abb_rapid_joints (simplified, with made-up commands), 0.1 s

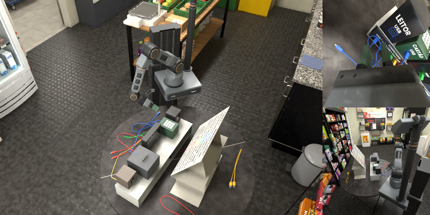R joints 69 40 120 45 71 -30, 279 -220 157, 45 72 -53, 79 -3 61, 25. Torso joints 520. Base. Camera 1545 -642 1535, -66 24 -72, 33 94 1
MoveAbsJ [69.1,40.0,119.5,45.2,71.3,-29.5], v10, fine, tool0;
g_MoveTo 24.9;
Set_torso [519.6];
Set_base [0.0,0.0,0.0];

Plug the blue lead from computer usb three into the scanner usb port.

MoveAbsJ [67.4,40.7,117.1,37.3,73.0,-22.4], v400, fine, tool0;
g_MoveTo 25.9;
